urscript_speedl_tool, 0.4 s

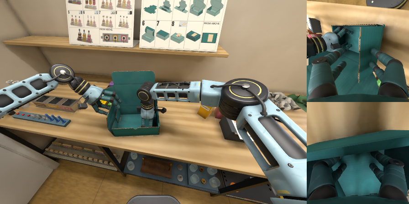R -28 480 345, 0 100 0, -11 0 -99, 58, tips 18 -37 131, 19 37 131, -19 37 131, -19 -37 131. L -194 355 343, 61 79 3, -79 61 -4, 58, tips 18 37 131, 19 -37 131, -19 -37 131, -19 37 131. Base. Head 0 43. Camera 498, 0 68 73, 100 0 0

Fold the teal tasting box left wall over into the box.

speedl(in_tool([0.000, 0.000, 0.000, 0.00, 0.00, 0.00]), a=5) # right
rq_move(119) # right
set_thumb([0.000, 0.000, 0.000]) # right
set_index([0.000, 0.000, 0.000]) # right
set_middle([0.000, -0.002, -0.001]) # right
set_ring([0.000, 0.000, 0.000]) # right
speedl(in_tool([0.000, -0.028, 0.116, 0.00, 0.00, 0.00]), a=5) # left
rq_move(124) # left
set_thumb([0.000, 0.000, 0.002]) # left
set_index([0.000, 0.000, 0.000]) # left
set_middle([0.000, 0.000, 0.000]) # left
set_ring([0.000, 0.000, 0.000]) # left
set_base([0.000, 0.000, 0.000])
set_head([0.00, 0.00])
